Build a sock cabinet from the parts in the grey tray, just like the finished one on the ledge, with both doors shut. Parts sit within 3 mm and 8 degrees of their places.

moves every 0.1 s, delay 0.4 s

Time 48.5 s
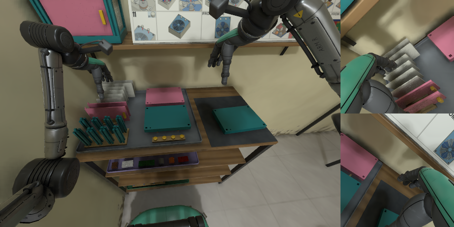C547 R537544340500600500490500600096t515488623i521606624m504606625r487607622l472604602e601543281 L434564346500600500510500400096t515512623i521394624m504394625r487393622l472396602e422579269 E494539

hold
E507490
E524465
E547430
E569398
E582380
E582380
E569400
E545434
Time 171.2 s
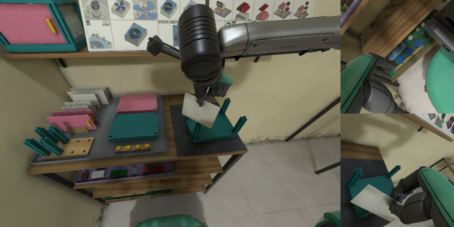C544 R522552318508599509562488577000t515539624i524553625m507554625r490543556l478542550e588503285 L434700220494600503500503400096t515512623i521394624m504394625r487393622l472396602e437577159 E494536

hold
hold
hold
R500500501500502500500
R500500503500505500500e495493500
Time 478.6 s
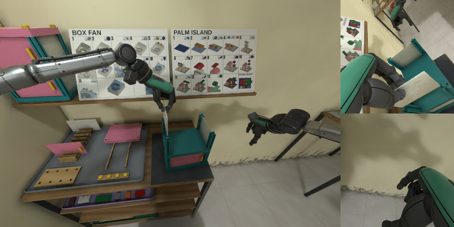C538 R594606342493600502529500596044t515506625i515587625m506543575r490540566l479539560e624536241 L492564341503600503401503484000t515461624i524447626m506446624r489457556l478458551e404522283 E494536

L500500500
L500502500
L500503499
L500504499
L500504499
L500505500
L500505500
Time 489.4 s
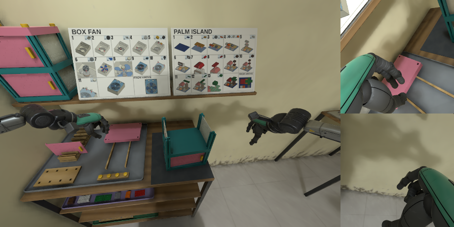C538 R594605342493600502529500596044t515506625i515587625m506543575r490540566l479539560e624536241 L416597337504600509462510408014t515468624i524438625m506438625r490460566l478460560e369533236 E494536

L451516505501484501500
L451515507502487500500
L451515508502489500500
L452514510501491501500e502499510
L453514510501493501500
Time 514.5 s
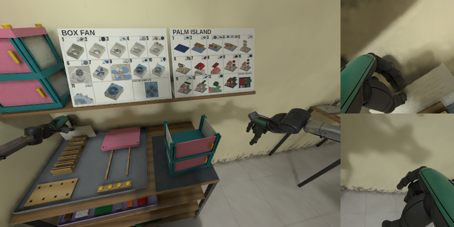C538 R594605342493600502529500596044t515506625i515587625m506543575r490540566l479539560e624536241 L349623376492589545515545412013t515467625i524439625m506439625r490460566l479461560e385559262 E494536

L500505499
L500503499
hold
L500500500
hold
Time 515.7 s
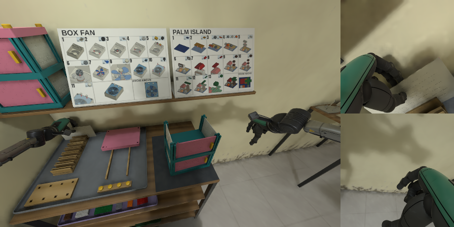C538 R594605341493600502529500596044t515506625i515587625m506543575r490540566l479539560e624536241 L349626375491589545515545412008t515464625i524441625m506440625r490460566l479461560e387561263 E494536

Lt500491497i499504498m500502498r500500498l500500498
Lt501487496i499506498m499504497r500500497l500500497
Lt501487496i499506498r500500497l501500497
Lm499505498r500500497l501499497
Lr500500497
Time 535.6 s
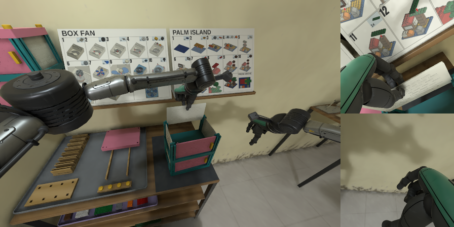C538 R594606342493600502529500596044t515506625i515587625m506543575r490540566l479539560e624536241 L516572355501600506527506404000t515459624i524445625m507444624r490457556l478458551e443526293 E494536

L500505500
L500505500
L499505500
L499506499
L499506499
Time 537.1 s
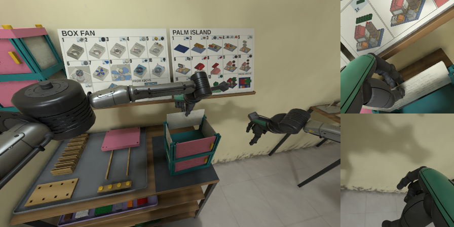C538 R594606342493600502529500596044t515506625i515587625m506543575r490540566l479539560e624536241 L516581355501600506527505404000t515459624i524445625m507444624r490457556l478458551e443531294 E494536

L499501500
L499503500
L500505499
L500506499e500510500
L500506499e500511500
L500505500
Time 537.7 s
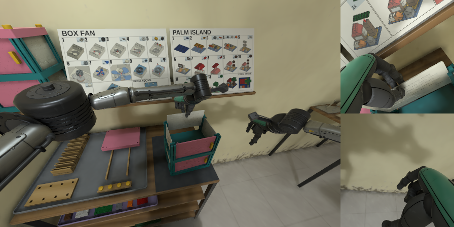C538 R594606342493600502529500596044t515506625i515587625m506543575r490540566l479539560e624536241 L516582356501600506527506404000t515459624i524445625m507444624r490457556l478458551e443532294 E494536

L500505500
L500505500
L500505500
L500505500
L500506500
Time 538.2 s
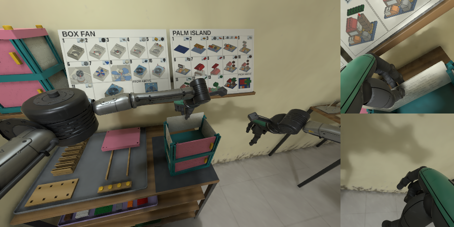C538 R594606342493600502529500596044t515506625i515587625m506543575r490540566l479539560e624536241 L516586355501600506527505404000t515459624i524445625m507444624r490457556l478458551e443536294 E494536

L500506500
L500505500
L500505500
L500505500
L500506500
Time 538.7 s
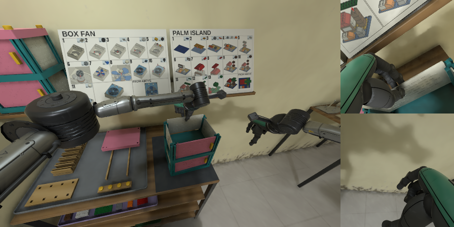C538 R594606342493600502529500596044t515506625i515587625m506543575r490540566l479539560e623536241 L516589355501600506527505404000t515459624i524445625m507444624r490457556l478458551e444537294 E494536

L500505499
L499505499
L499505499e499509500
L499506500e500512499
L500505500e500509499
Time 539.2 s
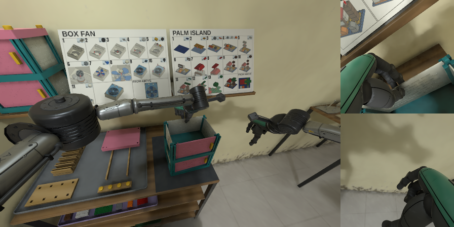C538 R594606342493600502529500596044t515506625i515587625m506543575r490540566l479539560e624536241 L516592356501600506527505404000t515459624i524445625m507444624r490457556l478458551e444539294 E494536

L500499500e500495500
hold
hold
hold
hold
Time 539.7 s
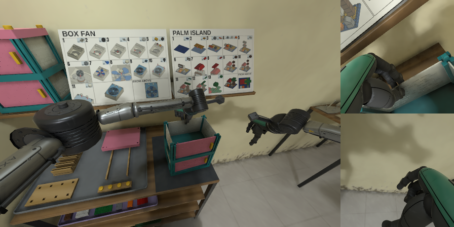C538 R594606342493600502529500596044t515506625i515587625m506543575r490540566l479539560e624536242 L516593355501600506527506404000t515458624i524445625m507444624r490457556l478458551e444541294 E494536

hold
Lt501495498i499503499m500502499
Lt499500500i500501500m500501500
Lt500501500i500499500m500499500
Lt500501500i500498500m500498500
Lt500502500i500497500m500497500
Lt500502500i500497500m500497500
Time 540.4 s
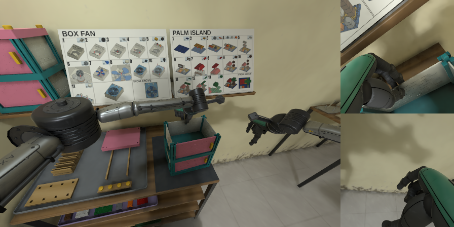C538 R594606342493600502529500596044t515506625i515587625m506543575r490540566l479539560e624536241 L516593355501600506527506404001t515460624i524445625m507444624r490457556l478458551e444540294 E494536

Lt500504500r500501501l500500501
Lt500504500r500502504l500501503
Lt500504500m500500501r500503505l501503504
Li500499501r500501506l501502505
Ll500501503
Lr500500502l500500502
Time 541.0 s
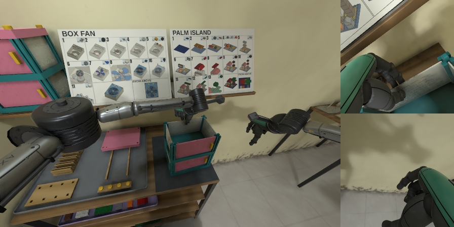C538 R594606342493600502529500596044t515506625i515587625m506543575r490540566l479539560e624536241 L516593355501600506527506404008t515464624i524441625m507440624r490458557l478459552e444540294 E494536

Lr500500502l500500502
Lr500500502
Lr500500502l500500502
L500499500r500500502
L500498500l500500501
L500495500
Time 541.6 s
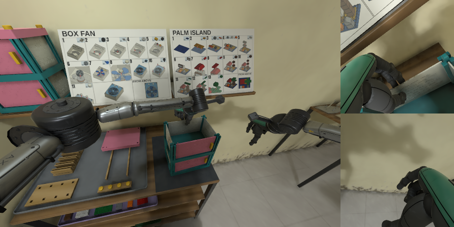C538 R594606342493600502529500596044t515506625i515587625m506543575r490540566l479539560e624536241 L516593355501600506527506404011t515466624i524440626m507440625r490460564l479461558e444540294 E494536

L500493499
L500491499501500500500
L499491499503500501500
L500490499505499501500
L500491499507499502500
R499496500 L501491497508500502500
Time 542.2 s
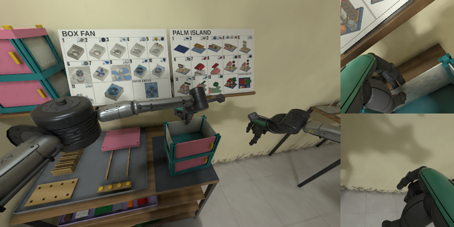C538 R594606342493600502529500596044t515506625i515587625m506543575r490540566l479539560e624536241 L516591355501600506527506404011t515466624i524440626m507440625r490460566l478461559e443539294 E494536

R498490501500499500500 L500490493507500502500
R495478502500498500500 L498488489505500502500
R493466502500497500500 L496488484
R490458502500496500500 L491488481501501501500
R488455503500495500500 L485488480500502500500e479491499
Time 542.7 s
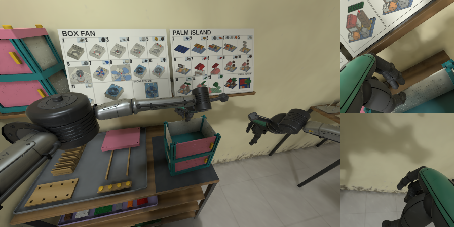C538 R593605342493600502529500596044t515506625i515587625m506543575r490540566l479539560e623536241 L516586355498599517527517405011t515466624i524440626m507440625r490460566l478461559e442537294 E494536

R482459502500495500500 L476489480498503500500
R474466500500496500500 L466489480496504501500
R465476497499496500500 L460492480495505501500
R458482496499495500500 L457492482495506500500e452495488
R454486496500495500500 L456495485495506499500e450496483
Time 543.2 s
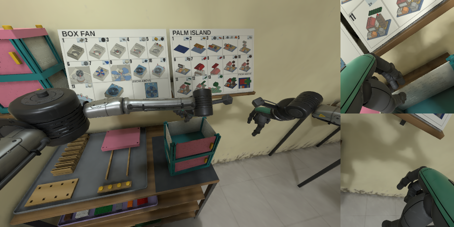C538 R588585343493600502522499598044t515506625i515587625m506543575r490540566l479539560e623534241 L510580345497598520525520405011t515466624i524440626m507440625r490460566l478461559e433534294 E494536

R453489495500496500500 L454498488496505499500e451499479
R453489496500496500500 L453500491496504499500e452500475
R453497495499497500500 L452505491496504499500e453504471
R452498496500497500500 L453505492496504498500e455504467
R452500496 L453505493497504498500e458503464
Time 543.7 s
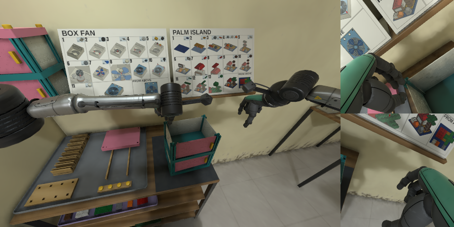C538 R569576342493600502515499599044t515506625i515587625m506543575r490540566l479539560e622532250 L491577337499599514516514402011t515466624i524440626m507440625r490460566l478461559e408532286 E494536

R452502495500498500500e483495534 L454510494497504498500e463505463
R452502495500497500500 L455514496497503499500e468507463
R451500496500497500500 L456517498498502499500e473506463
R451502495500497501500 L457519499498502499500
R452503495 L456522499498502499500
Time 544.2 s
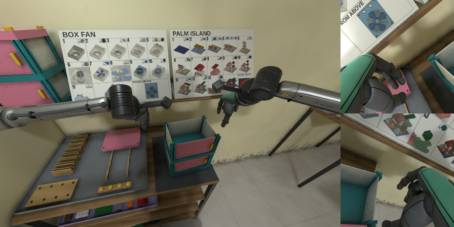C538 R545574339493600501510500599044t515506625i515587625m506543575r490540566l479539560e615531267 L467579333503600508510508401011t515466624i524440626m507440625r490460566l478461559e386534269 E494536

R453502495500498500500 L455520499498502499500
R452501496500497500500 L455520499498503499500
R451501495500497500500 L457520499
R452501495500498500500 L458520500499502499500
R454501495500498500500 L459520499498502499500
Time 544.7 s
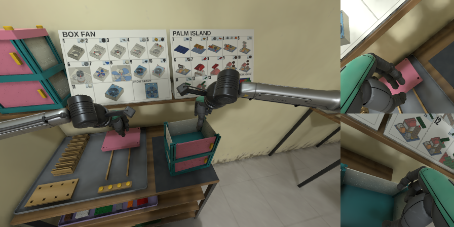C538 R517575337493600501506500600044t515506625i515587625m506543575r490540566l479539560e601528285 L442590332505600504505504400011t515466624i524440626m507440625r490460566l478461559e374537251 E494536

R461501496500498501500 L464516499498502499500
R472501498 L474511499
R485500499 L486506500
R495500499501499500500
L500500500
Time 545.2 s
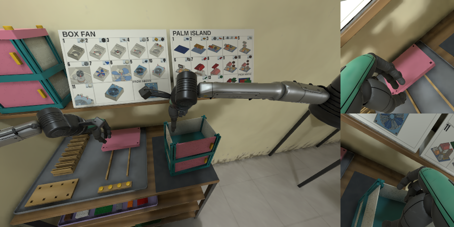C538 R495576335494600500501500600044t515506625i515587625m506543575r490540566l479539560e582527298 L422599332507600501501501400011t515466624i524440626m507440625r490460566l478461559e370538237 E494536

hold
hold
Lt500502500i500498500
Lt500511502i499486502m499506494
Lt500527502i499470502m498517476
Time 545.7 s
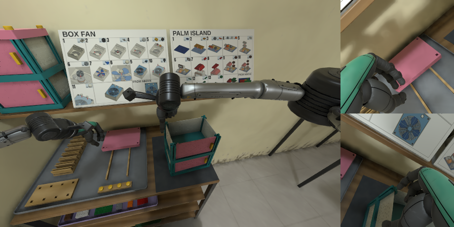C538 R489576334493600501500499600044t515506625i515587625m506543575r490540566l479539560e578527299 L417602331507600500500500400011t515466624i524440626m507440625r490460566l478461559e369538235 E494536

Lt500538500i496463499m499515461
Lt501534497i493470496m500508460
Li494483496m501501477
Li495494498
Lt500503499m501499496
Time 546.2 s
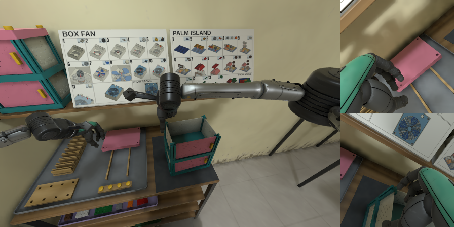C538 R489576334493600501500499600044t515506625i515587625m506543575r490540566l479539560e578527299 L417601332507600500500500400043t514492627i522411628m505457600r490460566l478461559e369538235 E494536

hold
Li500499500 B501500505
B504499519
B507498538
B509498550
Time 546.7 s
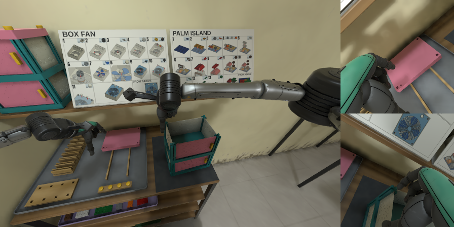C538 R490576334493600501500499600044t515506625i515587625m506543575r490540566l479539560e578527299 L417601332507600500500500400071t515512623i515395624m506457576r490460566l478461559e369538235 E494536

B509498551
L499500500 B508499542
B504499525
hold
hold
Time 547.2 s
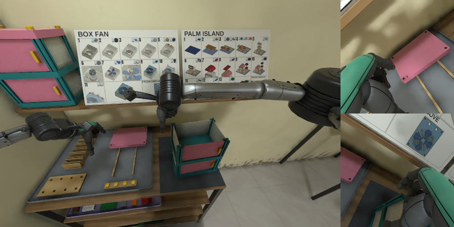C538 R489576334493600501500499600044t515506625i515587625m506543575r490540566l479539560e577527301 L417601332507600500500500400071t515512623i515396624m506456575r490460566l478461559e369538233 E494536

hold
hold
hold
hold
hold
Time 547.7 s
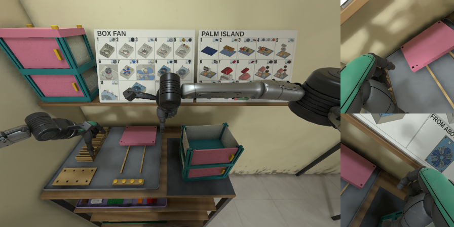C538 R489576335493600501500499600044t515506625i515587625m506543575r490540566l479539560e578527300 L417601332507600500500500400071t515512623i515396624m506456575r490460566l478461559e369538235 E494536

hold
hold
hold
hold
hold
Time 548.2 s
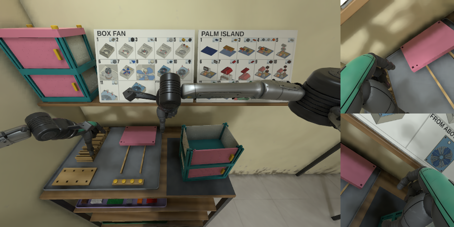C538 R490576334493600501500499600044t515506625i515587625m506543575r490540566l479539560e578527299 L417601331507600500500500400071t515512623i515396624m506456575r490460566l478461559e369538235 E494536

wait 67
R499505501 L499502502t500493502i500503501
R497511502 L497505505t500487501i500508501
R494522504 L494509510t500485501i500512501
R492530507 L492512515t500489500i500510500
R490539509 L491516518t500496500
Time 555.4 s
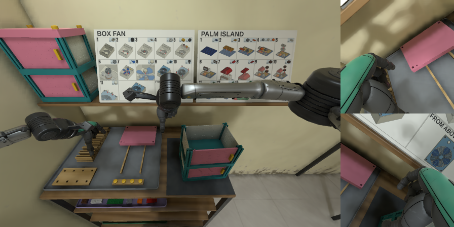C538 R489578335493600501500499600044t515506625i515587625m506543575r490540566l479539560e578527300 L416602332507600500500500400067t515509624i515398625m506456575r490460566l478461559e369538235 E494536

R488543510 L491519520t500497500i500497499
R487545509 L493521521t500491500i500503500m500500498r500500499l501500499
R488544510 L496521523t499500500i499500500m499500500r500501500l501500501
R490542513 L499522523t500497500i500506500m500500499r500500499l501500500
R492539518500500501500 L501522523t500503500i500501500m500500501r500500501l500500501
